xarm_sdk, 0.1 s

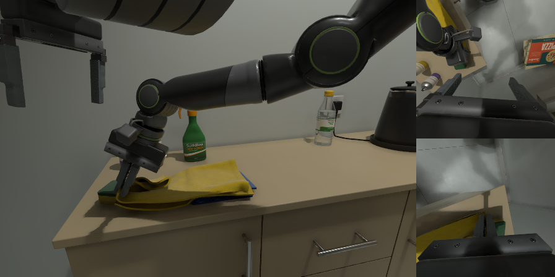R 677 32 66, 33 33 -88, 75 47 46, 3. L 667 103 266, 10 11 -99, -21 97 9, 110. Camera 299 244 286, 55 -79 -29, -83 -56 -4
right.set_servo_cartesian([676.6, 31.6, 65.7, 152.6, -5.3, 124.6])
right.set_gripper_position(26)
left.set_servo_cartesian([667.3, 102.9, 266.0, 174.7, 7.1, -168.5])
left.set_gripper_position(850)

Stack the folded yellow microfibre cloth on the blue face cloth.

right.set_servo_cartesian([675.2, 31.2, 62.2, 152.5, -5.3, 124.6])
right.set_gripper_position(43)
left.set_servo_cartesian([667.2, 103.0, 266.1, 174.7, 7.1, -168.5])
